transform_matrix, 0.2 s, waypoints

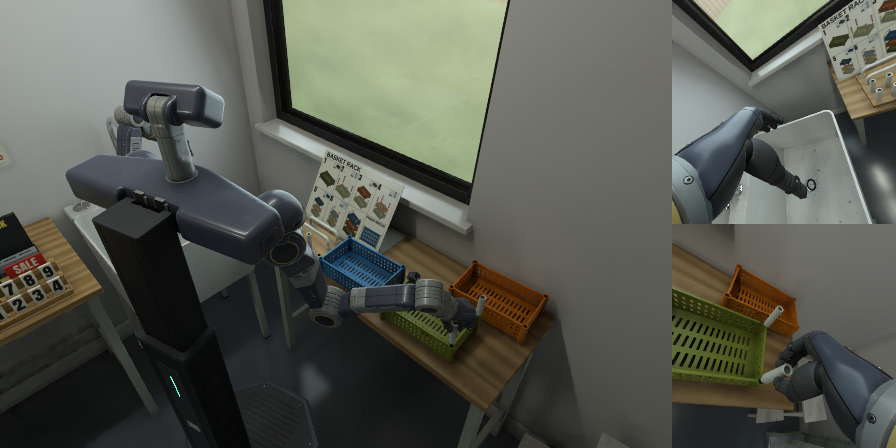R 301 -598 171, 3 -3 -100, 82 -57 4, 11, tips 15 34 124, 24 60 125, 6 59 125, -10 43 56, -22 42 51. L 380 443 400, 0 0 -100, -100 0 0, 96, tips 15 12 123, 21 -106 124, 4 -106 125, -13 -107 122, -28 -104 102. Base. Camera -513 -695 1138, 68 39 -62, 48 -88 -3
right matrix: 0.566 0.824 0.033 0.301 0.824 -0.566 -0.025 -0.598 -0.002 0.042 -0.999 0.171; gripper: 0.011; thumb: 0.015 0.034 0.124; index: 0.024 0.060 0.125; middle: 0.006 0.059 0.125; ring: -0.010 0.043 0.056; little: -0.022 0.042 0.051
left matrix: 0.000 -1.000 -0.003 0.380 -1.000 0.000 -0.001 0.443 0.001 0.003 -1.000 0.400; gripper: 0.096; thumb: 0.015 0.012 0.123; index: 0.021 -0.106 0.124; middle: 0.004 -0.106 0.125; ring: -0.013 -0.107 0.122; little: -0.028 -0.104 0.102
base: 0.000 0.000 0.000

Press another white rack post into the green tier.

right matrix: 0.566 0.823 0.034 0.301 0.824 -0.566 -0.027 -0.600 -0.003 0.043 -0.999 0.162; gripper: 0.000; thumb: 0.016 0.047 0.119; index: 0.022 0.054 0.123; middle: 0.006 0.052 0.122; little: -0.021 0.041 0.051
left matrix: 0.000 -1.000 -0.003 0.380 -1.000 0.000 -0.001 0.442 0.001 0.003 -1.000 0.400
